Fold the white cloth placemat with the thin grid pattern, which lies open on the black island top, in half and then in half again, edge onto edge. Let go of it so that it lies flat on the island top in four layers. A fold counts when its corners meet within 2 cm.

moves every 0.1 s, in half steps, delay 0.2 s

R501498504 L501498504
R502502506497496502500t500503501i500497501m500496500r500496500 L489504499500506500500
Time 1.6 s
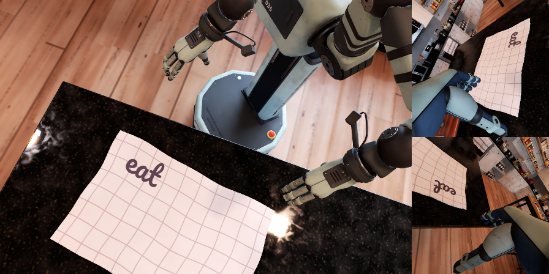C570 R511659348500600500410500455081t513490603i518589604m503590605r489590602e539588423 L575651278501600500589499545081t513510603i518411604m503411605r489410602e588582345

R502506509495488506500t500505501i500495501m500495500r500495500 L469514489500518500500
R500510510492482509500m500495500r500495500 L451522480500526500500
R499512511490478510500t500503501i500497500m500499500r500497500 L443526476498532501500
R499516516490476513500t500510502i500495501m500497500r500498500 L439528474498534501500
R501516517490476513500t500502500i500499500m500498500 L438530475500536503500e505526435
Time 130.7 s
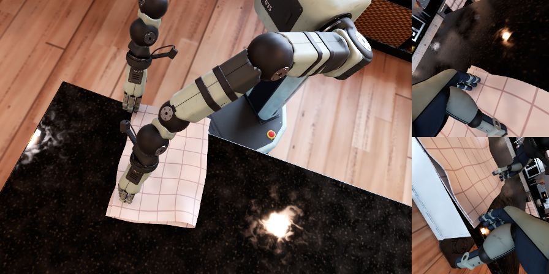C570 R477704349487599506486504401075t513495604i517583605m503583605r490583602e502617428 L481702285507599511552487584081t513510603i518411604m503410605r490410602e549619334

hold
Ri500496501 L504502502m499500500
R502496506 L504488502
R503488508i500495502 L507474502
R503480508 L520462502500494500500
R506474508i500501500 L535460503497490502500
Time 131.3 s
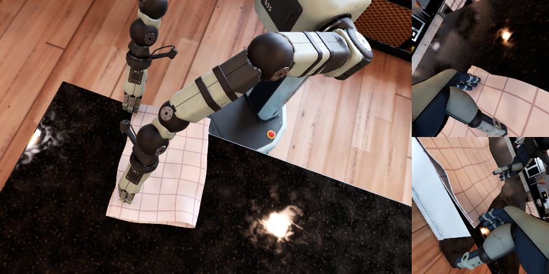C570 R477704349487599506486504401075t513495604i518583605m503583605r490583602e502617428 L481701285507599511552487584081t513510603i518411604m503411606r490410602e549619334

R511476511494502502500i500504499 L556466504492482503500m501500500
R517482515487504503500 L572478505491474505500
R518486519477508503500 L578484506490470503500e522456531
R521486524470510503500 L576486504490470503500e519464531
R525488526467510503500 L570490502491474502500
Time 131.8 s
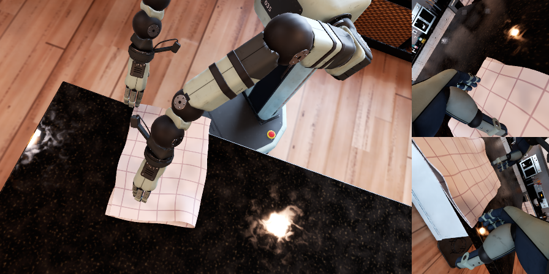C570 R479699351486599503484501401075t513495604i518582605m503583605r490583602e503613433 L492693286504600508541491591081t513510603i518411604m503411606r490410602e555607337

R528488526467510503500 L560496502494480502500
R530488525465510504500 L548504500496486501500
R528490524465510504500 L540510499496492501500
R530494522468508505500e476542551 L534514501497494500500
R532500521468506507500e472556549 L530514500498494501500
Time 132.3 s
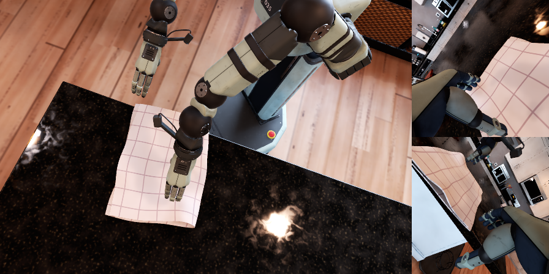C570 R485695356482595476476472407075t513495604i518583605m503583605r490583602e498614448 L508692286500600501521499598081t513510603i518411604m504411606r490410602e560599343

R536504520466502509500e472570542 L524516499498494501500
R538508519466500509500e473588536 L520520500
R538512516467500510500e474606525 L514526502
R536514517466500511500 L506528501
R536514517466500511500 L503532500
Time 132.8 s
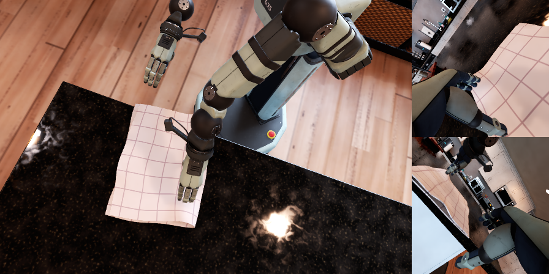C570 R493695361475582449475444421075t513495604i518583605m503583605r490583602e492630461 L515696285500600499517501599081t513510603i518411604m504411606r490410602e561599342

R533514517466500511500 L503532500
R531512514470500510500 L503528500
R526508510476500508500e513586500 L503520500
R518504504485500507500 L502516503
hold
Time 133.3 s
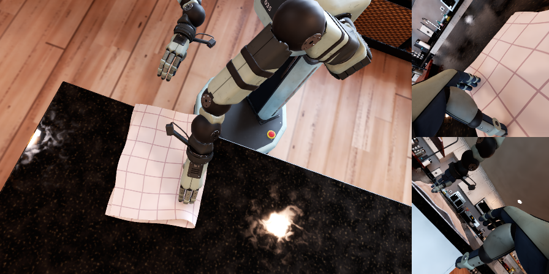C570 R501698365468563429480422440075t513495604i518583605m503583605r490583602e490660463 L516703285500600499517501599081t513510603i518411604m504411605r490410602e557603340

Lm499500500
hold
Lm500500501
hold
R502498496
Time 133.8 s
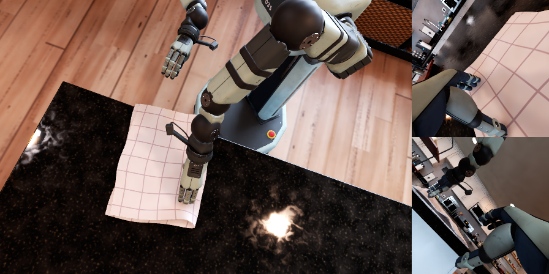C570 R503698365466557425482418446075t513495604i518583605m503583605r490583602e491667463 L516704285499600498517503599081t512510603i518411604m503411605r490410602e557604340

R501500492 Lm500499501
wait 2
Lt501499500m500499501
hold
Lt502498500
Lt502497500
Lt502496500
Lt502497501
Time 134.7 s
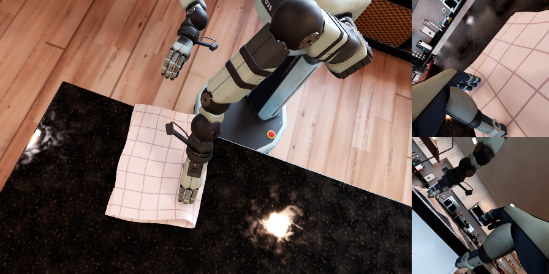C570 R503698365466557425482418446075t513495604i518583605m503583605r490583602e491667462 L516704286499600497517503599081t512510603i518411604m503410605r490410602e557604341

Lt502497501
hold
L506512505504504499500m501500502
L509512511504508499500
L509512515504512499500
L512514519504514499500t499499500
L513514520504514499500m501505501
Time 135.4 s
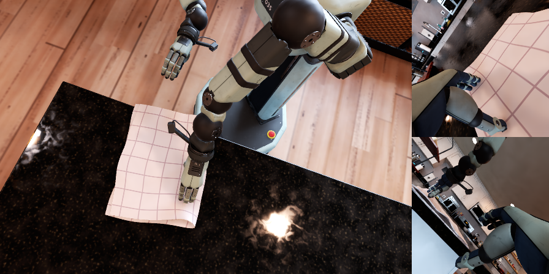C570 R503699364466557425482418446075t513495604i518583605m503583605r490583602e491667462 L516704287499600497520503598081t515506603i518411604m503407606r490410602e557603341

L513512523504514499500t497501500m501507501
L509512518t496502500m501508501
L507512512t495502500m501509501
L506512508503502498500m501509501
Lm501509501
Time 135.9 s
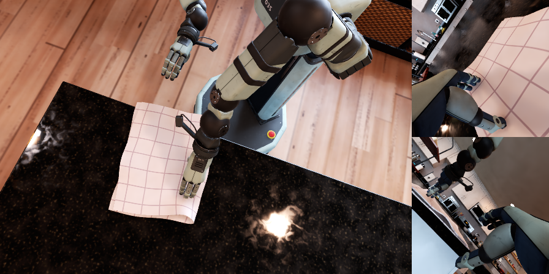C570 R503698364466557425482418446075t513495604i518583605m503583605r490583602e491667462 L518704290499600498529502596081t516503604i518411604m503407605r490410602e559600342

Lt496501499
Lt496502499
Lt496501500m500507502
Lt496501500
hold
Lm500508502
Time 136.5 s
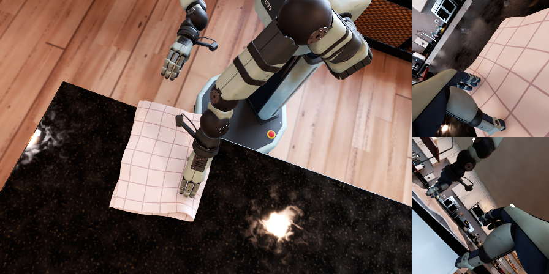C570 R503699364466557425482418446075t513495604i518583605m503583605r490583602e491667462 L518704290499600498529502596081t514505604i518411604m504410605r490410602e559600342

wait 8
Lm501509501
hold
hold
Lm501507502
hold
Lm500507502
hold
L505514504m500506502
hold
hold
hold
Lt498501499
Lm500505501
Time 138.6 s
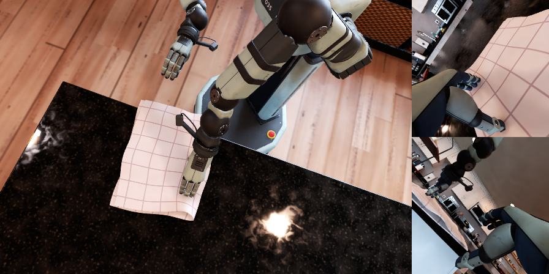C570 R503698364466557425482418446075t513495604i518583605m503583605r490583602e491667462 L518704290499600497529503596081t513505604i518411604m503411606r490410602e559600342

Lt498500500
hold
Lt499500500
Lt499500500
Lm500504501
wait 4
Lm500504501
Lt499500500
Lm500503501
hold
hold
Lm500503502
hold
hold
Lt500501500
L505514504
L509514511504504499500
L513514520504508499500
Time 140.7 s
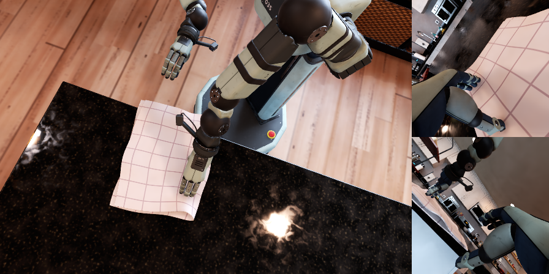C570 R503698364466557425482418446075t513495604i518583605m503583605r490583602e491667462 L518704290499600497530503596081t513505603i518411604m503411606r490410602e559600342

L514514525506510498500
L515514526505510496500m501506501
L513514520503508498500m501507501
Lm501509501
Lt498501500
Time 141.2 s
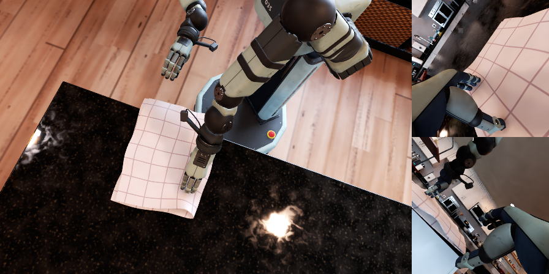C570 R503698364466557425482418446075t513495604i518583605m503583605r490583602e491667462 L520704293499600498535502594081t514504604i518411604m503407605r490410602e560599343

Lm501508501
hold
Lt498501500m501508502
hold
hold
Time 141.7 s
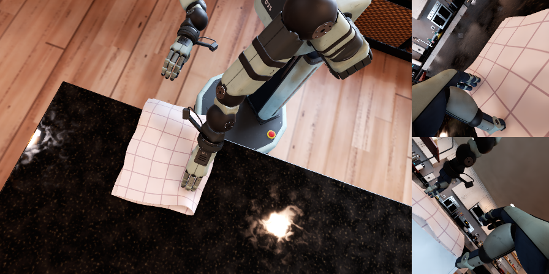C570 R503699364466557425482418446075t513495604i518583605m503583605r490583602e491667462 L520704294499600498536502593081t514504604i518411604m503410605r490410602e561598343

hold
hold
hold
Lt497502499
hold
hold
hold
hold
Lm501508502
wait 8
Lm501509501
hold
hold
Lt498500500
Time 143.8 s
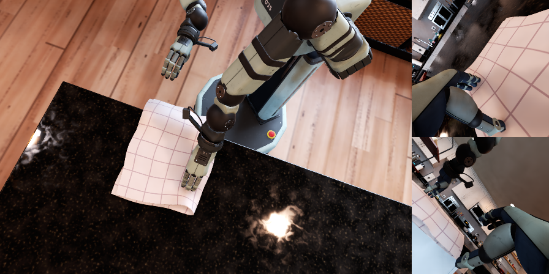C570 R503698364466557425482418446075t513495604i518583605m503583605r490583602e491667462 L520704294499600497536503593081t513505603i518411604m503410605r490410602e560598343

Lm500507502
hold
hold
Lm500507502
hold
Lt499501500
Lm501506501
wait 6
Lm500505502
hold
hold
Lt499500500
hold
hold
Lt500501500m500505501
hold
hold
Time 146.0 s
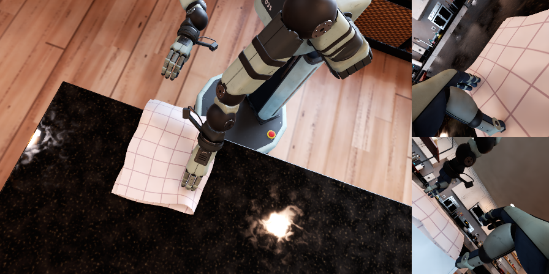C570 R503699364466557425482418446075t513495604i518583605m503583605r490583602e491667462 L520704294499600497537503593081t513506603i518411604m503411605r490410602e560598344

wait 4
Lt500500501
Lt501500500
Lt500500499
Lt500501499m500504501
hold
Lt500500501
L505512504
hold
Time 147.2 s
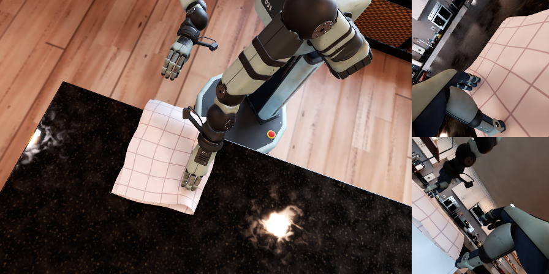C570 R503698364466557425482418446075t513495604i518583605m503583605r490583602e491667462 L520704294499600497537503593081t513506603i518411604m503410605r490410602e560598343

hold
Lt500501499
hold
hold
Lt501500500
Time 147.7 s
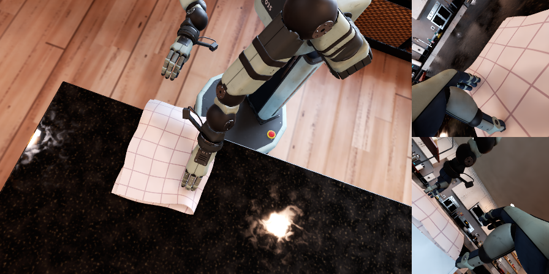C570 R503698364466557425482418446075t513495604i518583605m503583605r490583602e491667462 L520704294499600498537502593081t513505604i518411604m503410605r490410602e561598343

hold
hold
hold
hold
Lm500504502
hold
hold
hold
hold
hold
hold
hold
hold
hold
Lm500504501
hold
hold
hold
hold
hold
hold
hold
hold
Lm500504501
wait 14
R505510494498500501500 L504512502
R509520485496500501500e508536491 L503512498504498499500
R510528480494500502500e514550492 L502512496
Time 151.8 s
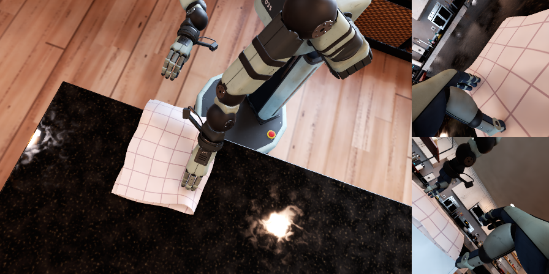C570 R503698364466557425482418446075t513495604i518583605m503583605r490583602e491667462 L520704294499600497537503593081t513506603i518411604m503410605r490410602e561598343

R508532478492500503500e516550488 L502512493504496499500
R506528475490500503500e518548484 L501512492
R504526472490500503500e519548485 L501514489503496498500
R501520472490500503500e516540485 L503514490m500499501
R500516477492500503500 L504514492t500498501m500497501
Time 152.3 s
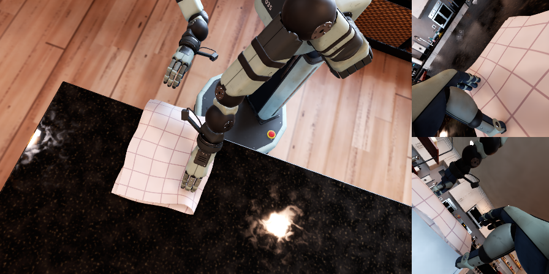C570 R505705360465551422484414451075t513495604i518583605m503583605r490583602e495678459 L519704293499600497535503594081t513507603i518411604m504414605r490410602e560599343

R501508484 L504514495506498498500m500496501
Lm499495500
Lt500498500m499494500
Lm499493500
hold
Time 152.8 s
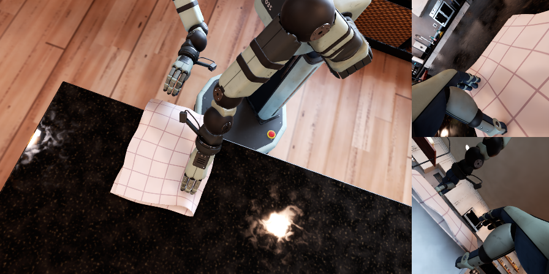C570 R505708355464546419486412456075t513495604i518583605m503583605r490583602e497684456 L519704292499600497533503594081t513508603i518411604m504415605r490410602e560600342

Lt500497501m499495501
hold
R500502497 Lt499497501
hold
Lt499498500
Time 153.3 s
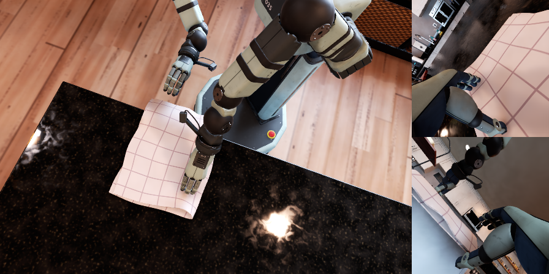C570 R505708355464546419486412456075t513495604i518583605m503583605r490583602e497684456 L519704292500600497533503594081t513508603i518411604m503409605r490410602e560600342

hold
Lm499499500
hold
Lt500498501m499500500
hold
L506512498
Lt500498500m500500501
hold
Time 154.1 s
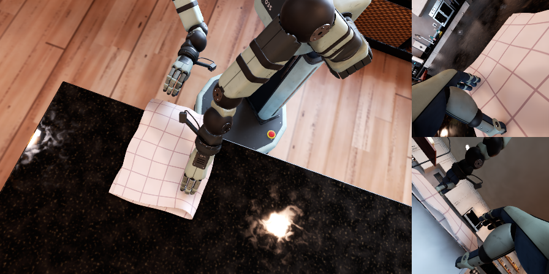C570 R505709355464547419486412456075t513495604i518583605m503583605r490583602e497684456 L519704292500600498533502594081t513508603i518411604m503409605r490410602e560600342

Lm500501501
hold
Lt500498501
hold
Lm499502502
Lt500498500
hold
hold
hold
Lm499502501
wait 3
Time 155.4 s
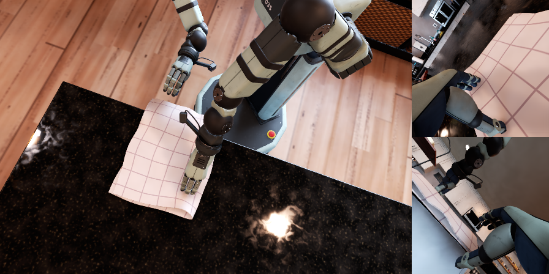C570 R505709355464547419486412456075t513495604i518583605m503583605r490583602e497684456 L519704292499600497533503594081t513507603i518411604m503410605r490410602e560600342

hold
hold
hold
Lm499502500
hold
hold
hold
hold
Li499500500
Lm499503502
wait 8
Lt499499500m499503502
hold
hold
Lm499504501
hold
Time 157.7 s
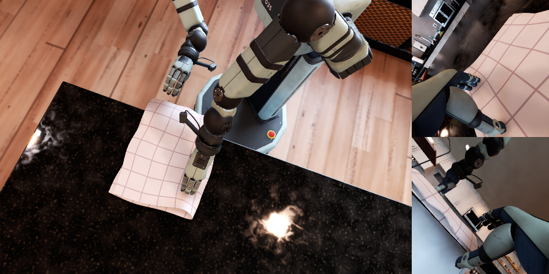C570 R505709355464547419486412456075t513495604i518583605m503583605r490583602e497684456 L519704292499600497533503594081t513507603i517411604m503410606r490410602e560600342

Lm499503501
Lt500499500
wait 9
Lt501499500
hold
Lt501499501
hold
R501500494497500500500
R497506480488500504500e515528491
R493512465478500507500e530550480
R489512460476500508500e536556472
R490508457476500508500e538552468
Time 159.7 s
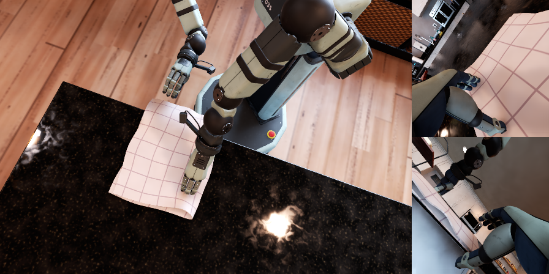C570 R504709353464541416487409460075t513495604i518583605m503583605r490583602e498686455 L519704292499600497533503594081t513507603i517411604m503410605r490410602e560599342

R488502459482500506500e530536467
R489496463487502503500
R492488471
R496484478498500501500
Lm499502501
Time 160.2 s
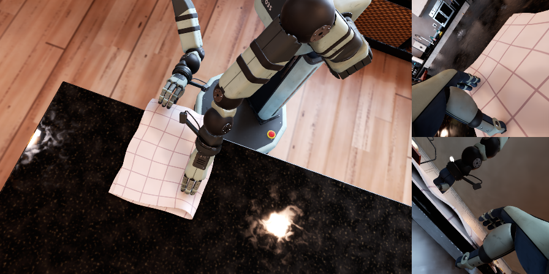C570 R501710342462524411492403477075t513495604i518583605m503583605r490583602e507697447 L519704292499600498533503594081t513507603i517411604m503411605r490410602e560599342

R499494496 Lt500499500
R502498499500500500500
hold
hold
hold
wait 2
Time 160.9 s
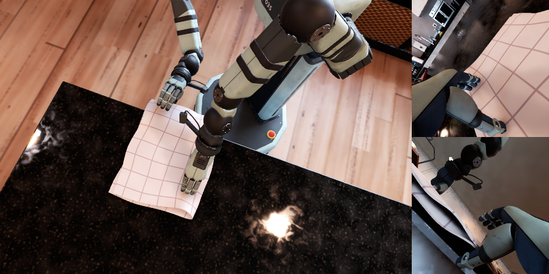C570 R500708341462524411493403477075t513495604i518583605m503583605r490583602e506696445 L519704292499600497533503594081t513507603i517411604m503410605r490410602e560599342

Lm499502501
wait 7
Rt500504500i500496500m500496500r500498500
Rt500506500i500495500m500495500r500496500
Ri500495500m500495500r500496500
Rt500505500i500495500m500495500r500496500 Lm499501501
Rt500506500i500495500m500495500r500496500
Rt500506500i500495500m500495500r500496500
Rt500505500i500495500m500495500r500496500
Rt500505500i500495500m500495500r500496500
